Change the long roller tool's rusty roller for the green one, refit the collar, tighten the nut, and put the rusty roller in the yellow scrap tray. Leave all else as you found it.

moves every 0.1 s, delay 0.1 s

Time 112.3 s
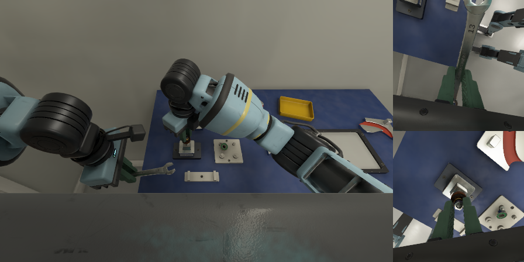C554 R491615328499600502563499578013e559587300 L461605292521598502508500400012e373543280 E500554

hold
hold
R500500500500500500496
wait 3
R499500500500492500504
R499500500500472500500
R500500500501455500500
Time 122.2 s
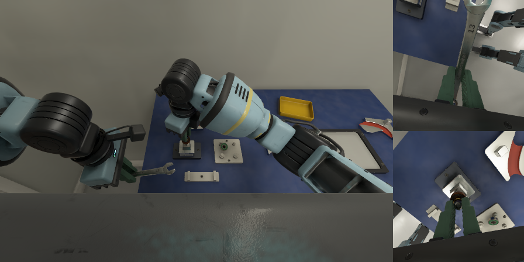C554 R491615328499600502527498596013e560585301 L461605292521598502508500400012e373543280 E500554

R500500500500448500500
R500500499501448500500
R500500499501448499500
R500500500500448499500
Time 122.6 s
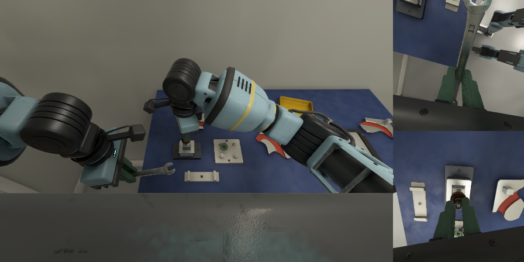C554 R491615328498600501443498582013e564579304 L461605291521598502508500400012e373543280 E500554

R500500500500448500500
R500500500500448500500
R500500500501448499500
R500500500501448500500
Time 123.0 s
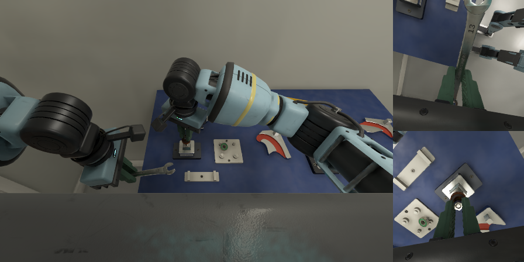C554 R491615328499600500402498518013e565574306 L461605291521598502508500400012e373543280 E500554

R500500500500448500500
R500500500500448499500
R500500500500448499500
R500500500500447500500
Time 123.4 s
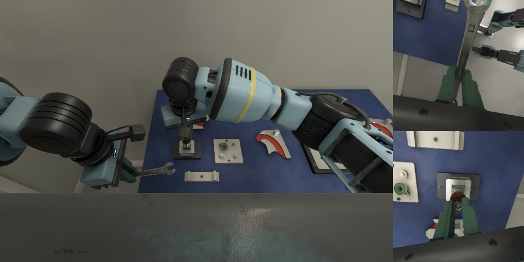C554 R491615328500600499418499443013e566569308 L461605292521598502508500400012e373543280 E500554

R500500500500457500500
R500500500500478500500
hold
hold
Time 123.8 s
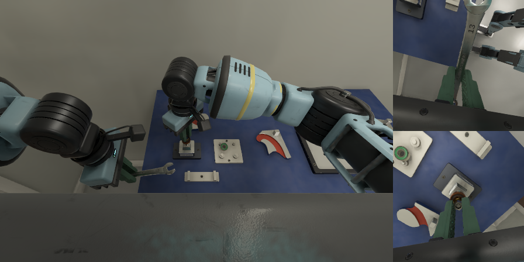C554 R491615328500600499438499422013e566567308 L461605292521598502508500400012e373543280 E500554

R500499500500500500500
hold
R500499499
hold
hold
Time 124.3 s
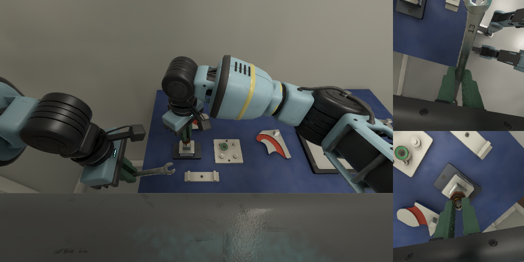C554 R491614327500600499438499422013e566567309 L461605292521598502508500400012e373543280 E500554

hold
R500499500
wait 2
R500499500
hold
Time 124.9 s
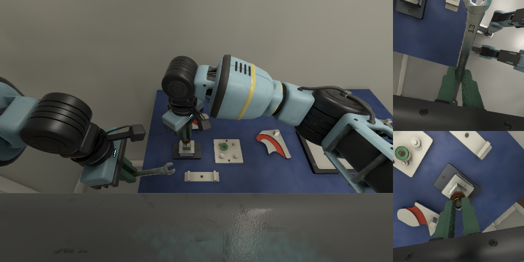C554 R491614327500600499438499422013e566567309 L461605292521598502508500400012e373543280 E500554

R500499500
R500499500
hold
R500499500
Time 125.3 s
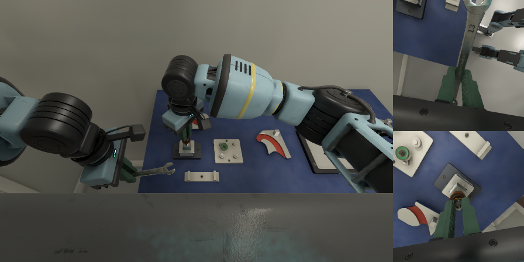C554 R491614327500600499438499422013e566567309 L461605292521598502508500400012e373543280 E500554

hold
hold
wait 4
R500497500
R500494500
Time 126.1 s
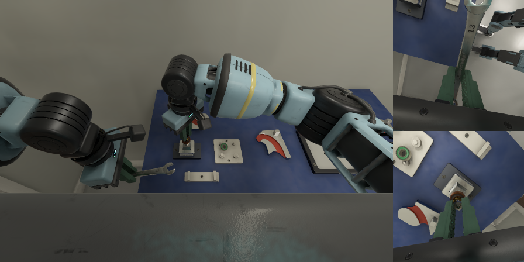C554 R491613327500600499438499422013e566566309 L461605292521598502508500400012e373543280 E500554

R501493500500503500500
R503494500500507500500
R505494501500510500500
R506494502500511500500
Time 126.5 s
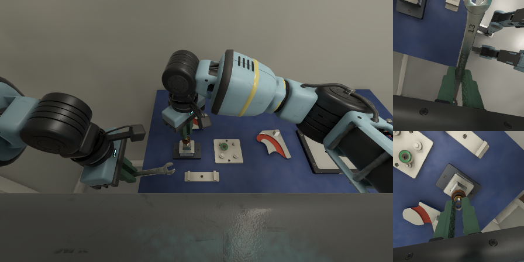C554 R493610328500600499431499428013e567565309 L461605292521598502508500400012e373543280 E500554

R508495502500512500500
R509496501500513500500
R510497501500513500500
R510498501500514500500
